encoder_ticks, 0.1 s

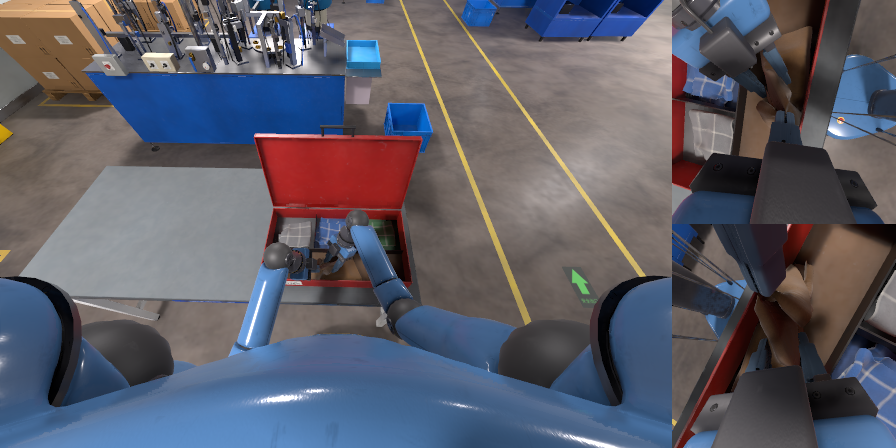R joints -19 13 80 29 -102 -103, 422 17 864, -32 39 -86, 80 60 -3, 40. L joints -14 -13 122 17 -92 -76, 381 74 922, 20 -34 -92, -98 2 -22, 2. Torso joints 759. Base. Head 0 58. Camera 99 0 1671, 53 0 -85, 0 -100 0
1827,2198,2956,2377,882,880,40,1887,1896,3434,2236,1004,1181,2,759,0,0,2048,2047,2708

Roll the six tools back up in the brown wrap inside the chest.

1823,2196,2949,2376,892,879,42,1887,1896,3435,2237,1004,1180,0,759,0,0,2048,2048,2708
